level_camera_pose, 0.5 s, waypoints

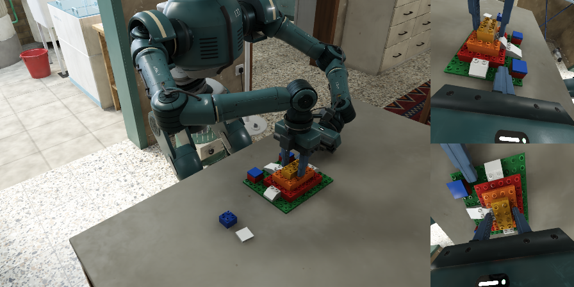R 182 564 712, 0 100 0, 62 0 -78, 44. L 222 605 800, -71 42 -57, -62 1 78, 0. Base. Camera 626, -2 56 83, 100 4 0
R545641428500600500562500422044 L555651450429542443438501578000 B500500500

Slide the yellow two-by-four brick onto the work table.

R546641428500600500562500422001 L555652450429542444438500578000
